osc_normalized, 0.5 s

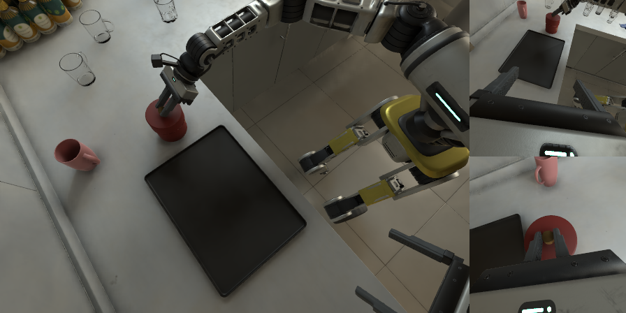R 690 -349 923, 73 12 -67, 16 -99 0, 22. L 421 202 1079, 39 -74 -55, -90 -42 -7, 110. Camera 634 77 1505, -13 -33 -94, -92 39 -1

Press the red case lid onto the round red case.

[0.011, 0.006, 0.060, 0.012, -0.037, 0.001, 0.76, 0.000, 0.001, 0.000, 0.000, 0.000, 0.000, -1.00]
